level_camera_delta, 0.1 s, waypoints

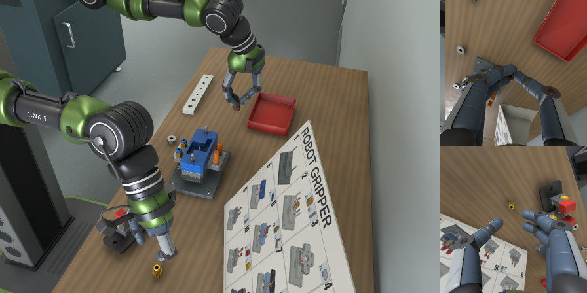R -103 579 389, -6 100 7, -64 -10 76, 32, tips 0 -27 145, 12 22 147, -12 23 147. L 66 554 815, -9 100 -2, 99 9 8, 1, tips 0 9 145, 12 -6 146, -12 -13 147. Base. Camera 692, 2 66 75, 100 -3 0

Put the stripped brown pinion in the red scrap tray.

R501530500499500500493t500505500i500497500m500497500 L534508550500486500499t500494498i500502499m500508497 B500500500
